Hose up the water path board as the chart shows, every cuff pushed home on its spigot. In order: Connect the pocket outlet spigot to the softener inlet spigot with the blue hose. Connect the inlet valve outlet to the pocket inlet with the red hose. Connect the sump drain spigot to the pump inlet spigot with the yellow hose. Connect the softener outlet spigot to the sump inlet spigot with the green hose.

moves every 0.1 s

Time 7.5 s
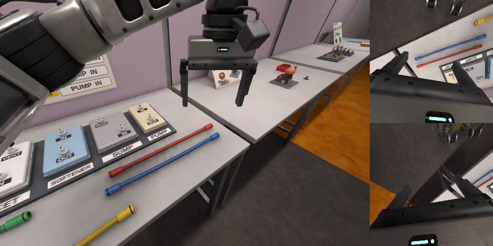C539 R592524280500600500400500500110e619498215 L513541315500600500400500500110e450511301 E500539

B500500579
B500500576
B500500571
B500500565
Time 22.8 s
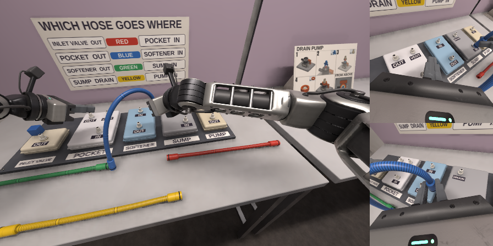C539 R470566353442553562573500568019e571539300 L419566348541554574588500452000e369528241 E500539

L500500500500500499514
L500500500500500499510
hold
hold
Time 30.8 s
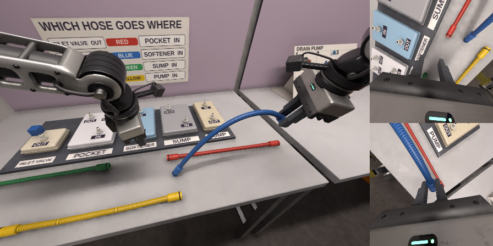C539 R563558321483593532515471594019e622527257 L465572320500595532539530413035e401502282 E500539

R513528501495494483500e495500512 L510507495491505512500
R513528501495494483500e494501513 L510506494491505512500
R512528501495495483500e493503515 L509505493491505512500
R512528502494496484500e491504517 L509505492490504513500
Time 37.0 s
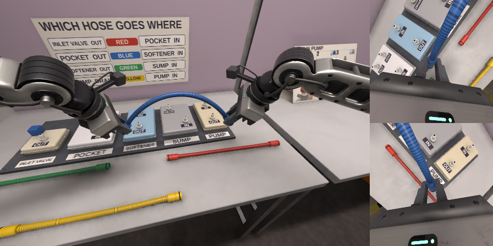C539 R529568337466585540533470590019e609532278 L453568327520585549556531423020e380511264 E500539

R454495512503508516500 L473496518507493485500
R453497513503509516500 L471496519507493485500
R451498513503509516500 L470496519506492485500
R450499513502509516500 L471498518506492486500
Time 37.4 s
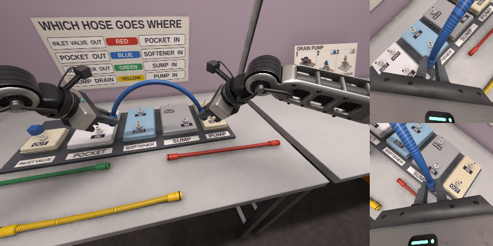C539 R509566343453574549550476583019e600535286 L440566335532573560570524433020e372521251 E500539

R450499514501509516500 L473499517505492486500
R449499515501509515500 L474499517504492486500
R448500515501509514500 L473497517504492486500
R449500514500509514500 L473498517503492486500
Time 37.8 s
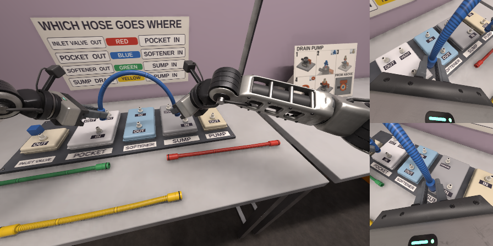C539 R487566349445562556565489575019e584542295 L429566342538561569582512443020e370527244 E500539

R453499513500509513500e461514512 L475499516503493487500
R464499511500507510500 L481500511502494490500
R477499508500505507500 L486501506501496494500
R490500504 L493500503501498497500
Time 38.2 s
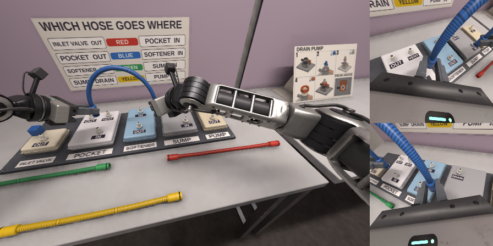C539 R471566353442554562573500568019e571548299 L420567347541553574587501451020e369529241 E500539

hold
R500500500 L500500500
hold
B500500501
B500500510
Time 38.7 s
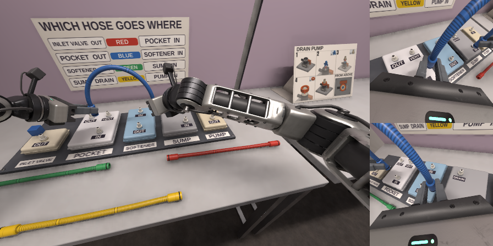C539 R470566354442553562573500568019e570548299 L419566348541552575587501452020e369529241 E500539

B500500522
R499500500 B500500529
B500500523
R501500500
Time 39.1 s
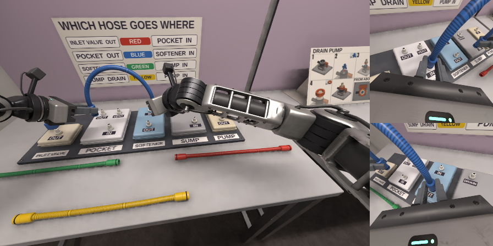C539 R470566354442553562573500568019e570548299 L419566348541552575587501451020e369529241 E500539

hold
hold
hold
hold
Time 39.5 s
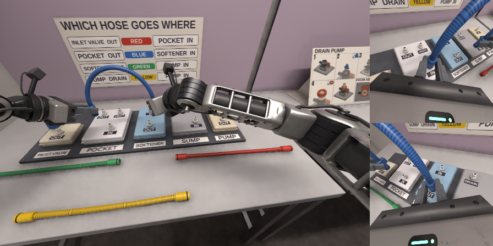C539 R470566354442553562573500568019e570548299 L419566348541552575587501451020e369529241 E500539

R498500506 L498499506
R495501513 L495499513
R489501523 L491500525
R485501532 L486499534
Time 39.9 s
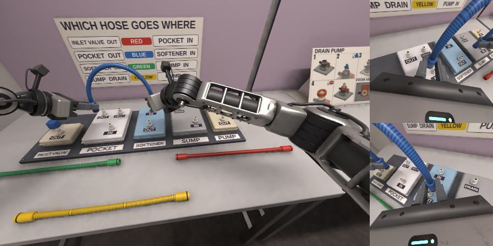C539 R467566361442553562573500568019e566548300 L417566355541553574587501451020e370528246 E500539

R483501538 L484498539
R484501539 L483498539
R486502537 L486502537
R488503533 L489506533
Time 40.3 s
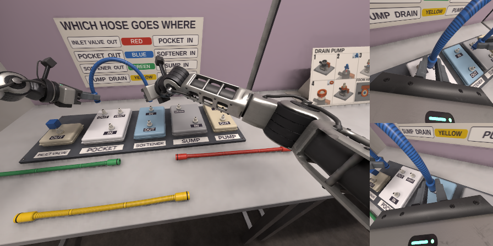C539 R460567377442553562573500568019e552545301 L410566372541553574587500451020e375527259 E500539

R491505526 L491508526
R494507519 L492509519
R497507513 L495507512
R498506508 L497505507
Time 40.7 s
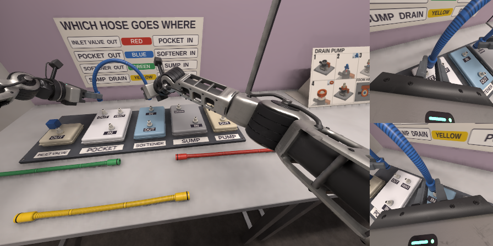C539 R458570384442553562573500568019e542544301 L408570379541552575587501451020e379530267 E500539

L498502503
hold
hold
hold
R500505500 L500506498
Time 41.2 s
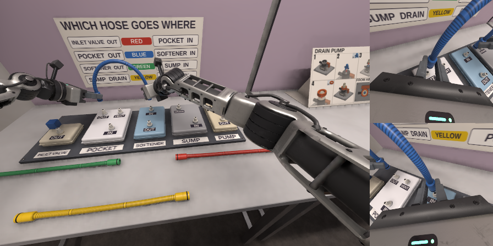C539 R458571385442553562573500568019e541544300 L407570380541552575587501451020e379531268 E500539

R500511500 L499514497
R500515500 L499519496
R500515501 L499520496
R500514501 L500517497
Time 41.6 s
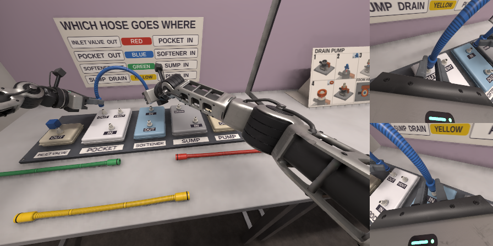C539 R458576385442553562573500568019e540547300 L407577378541552575587501451020e379534267 E500539

R500513500 L500513499
R500511500 L500510501
R500509500 L500509501
R500508500 L500509500
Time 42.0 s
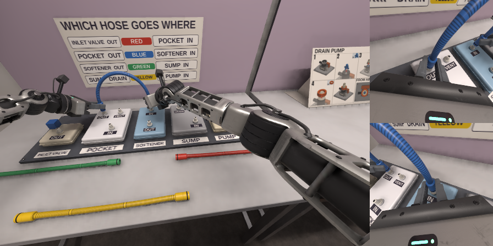C539 R458580385442553562573500568019e539549299 L407582378541552575587501452020e379536267 E500539

R501509500 L500508501
L500507501
L500506501
hold
hold
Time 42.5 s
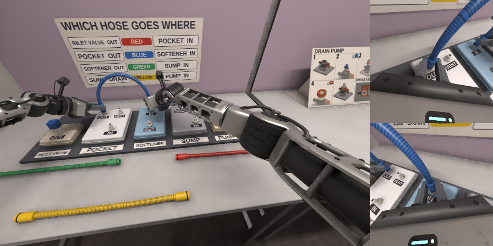C539 R458582385442552562573500568019e539550299 L407583378541552575587501451020e379537268 E500539

R501509500 L500509501
R500514500 L500513500
R500518501 L500518500
R501520501 L500522501
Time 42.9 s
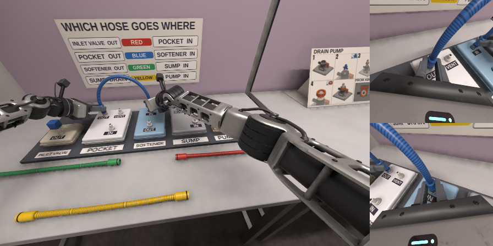C539 R457583386441551563573500568019e538551300 L406584379541550576588501452020e379539268 E500539

R501523501 L501524501
R501523502 L501522500
R501518502 L501519500
R500513502 L500514501
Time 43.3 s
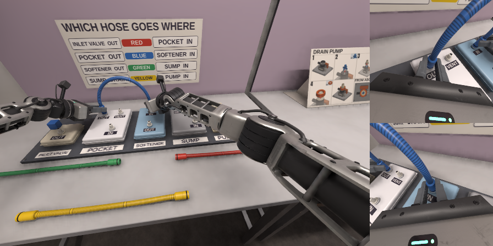C539 R457584386441550563573500568019e538552299 L406585379541550577588501452020e379540269 E500539

R500506503 L500506501e501491503
R501499503 L500498501e500489502
R501497502 L500497501
hold
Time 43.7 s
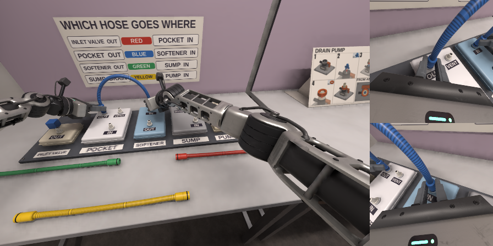C539 R458584385442554562573501568019e539550299 L407584378541553574587500451020e380537268 E500539

L499496500
hold
R501497502501501500515 L500496500501500500515
hold
hold
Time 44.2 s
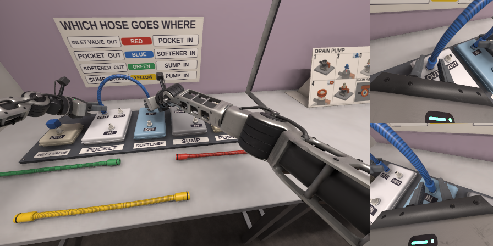C539 R458583385443553562574500568034e539550299 L407583378541552575587501452035e379536268 E500539

L500503499
R500500500
R502497498 L498499497
R506495495 L497496493
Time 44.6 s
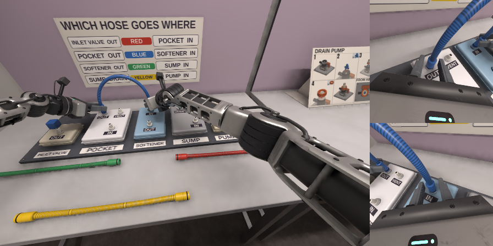C539 R458583385443553562574500568034e540550299 L406583378541552575587501451035e379536267 E500539

R512492489499499499500 L498491487499501501500
R519489485499498497500 L501488483498502503500
R528486482498497494500 L509487481496503506500
R534487481496495490500 L517488480494505509500
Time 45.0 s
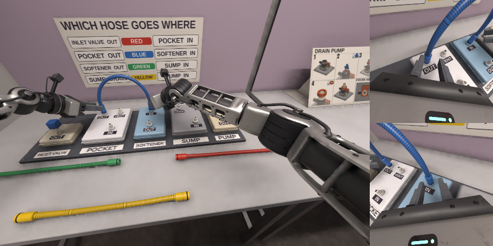C539 R466578379444557560572497569034e553549301 L407579371541556572586503449035e376531262 E500539

R540486482494494487500 L526488479492506511500
R543485483494493485500 L532488480491507513500
R545486483494492485500 L536488482491508514500
R545487482493492484500e528475497 L535488483490508514500
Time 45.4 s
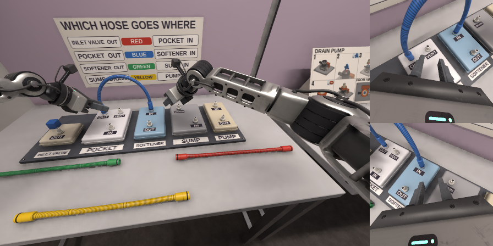C539 R484572372452572550564489576034e567541301 L420573363535571560579512440035e377522263 E500539

R545487482493492484500e525476496 L534487482490507514500e514474515
R544487481493492484500 L533485481491507514500
R545487482493492484500 L532484481491508514500
R546486483493492484500 L532484481490508514500
